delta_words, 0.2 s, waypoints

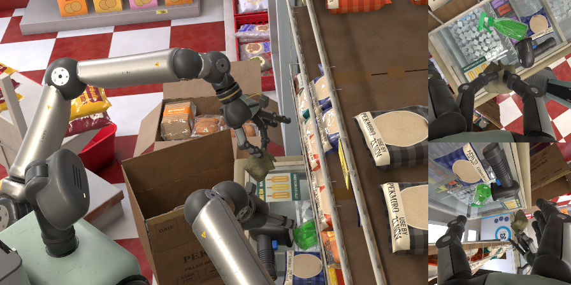R -20 1101 1127, 23 79 57, -93 0 37, 122, tips 0 -71 145, 23 69 147, 0 69 147, -23 69 147. L -6 1097 1365, 40 87 -30, -58 -1 -81, 3, tips 0 13 146, 23 -105 127, 0 -8 143, -23 -104 128. Camera 2109, -7 61 79, 99 11 0

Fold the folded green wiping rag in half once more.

R right 0 close 1t500500500i500500500m500500500r500500500 L left 4 down 11 away 1 ccw 15 tipleft 1 close 3t500496499i500499499m500506498r500500500
